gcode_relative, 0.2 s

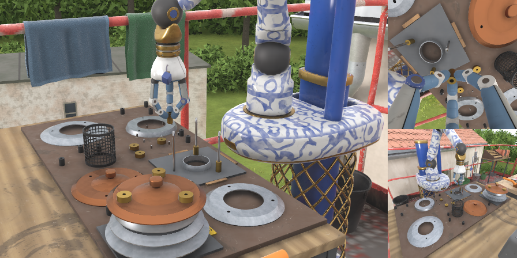R 441 73 964, -1 0 -100, 51 -86 -1, 9, tips 0 -13 146, 10 6 146, -11 6 146. Base. Camera 955 1092 1361, -46 -81 -36, -87 50 0

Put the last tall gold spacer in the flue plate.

G91 G1 X6.5 Y27.3 Z4.6 A0.0 B0.0 C0.0 S0.0
